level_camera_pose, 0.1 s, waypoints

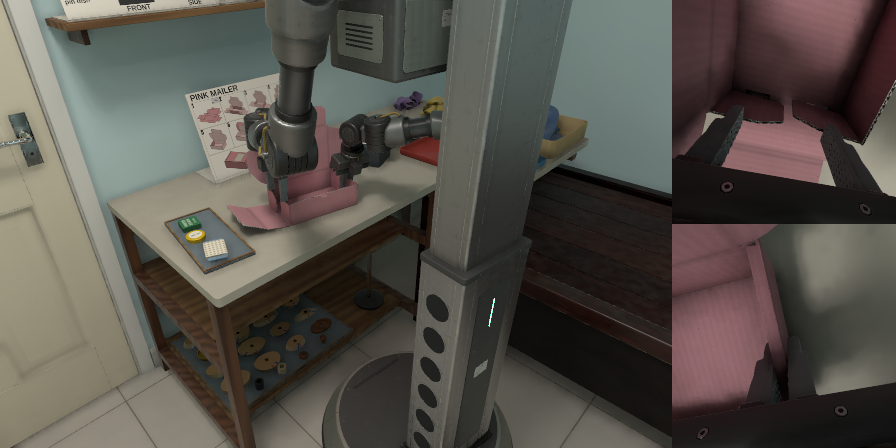R 9 637 1288, -17 95 26, 85 0 52, 8. L -188 599 1182, -1 100 1, 53 1 -85, 76. Base. Camera 676, -2 52 86, 100 3 0
R502659572483595526585500552008 L453650545499600501553501415076 B500500500

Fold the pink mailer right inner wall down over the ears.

R502660572483595525585501552023 L453652545500600500552500415076
